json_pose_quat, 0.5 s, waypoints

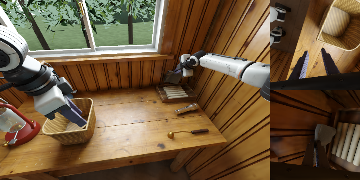R 780 -399 166, 71 -6 -70, -71 -1 -71, 7. L 397 154 247, 14 -14 -98, 87 50 5, 40. Camera 154 -11 559, 76 -10 -64, -13 -99 0
{"right": {"position": [0.780, -0.399, 0.166], "rotation": [0.250, -0.647, 0.659, -0.291], "gripper": 0.007}, "left": {"position": [0.397, 0.154, 0.247], "rotation": [0.096, 0.501, 0.860, -0.025], "gripper": 0.040}}

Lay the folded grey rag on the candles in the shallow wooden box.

{"right": {"position": [0.764, -0.401, 0.134], "rotation": [0.256, -0.644, 0.656, -0.297], "gripper": 0.008}}
